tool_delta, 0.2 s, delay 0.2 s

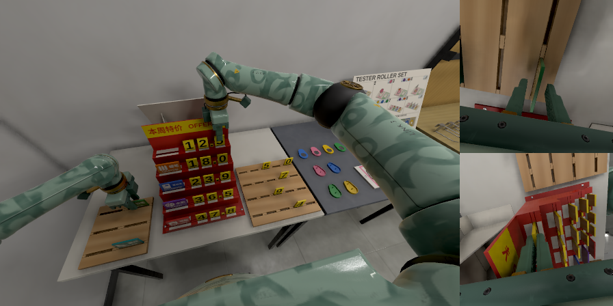R -37 357 407, 0 100 0, 22 0 -97, 4. L -359 550 253, 0 100 0, -21 0 98, 30. Base. Camera 592, 0 74 68, 100 0 0

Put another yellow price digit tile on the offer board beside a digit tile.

R500500501500500500515 L500500500500500500477 B500500500
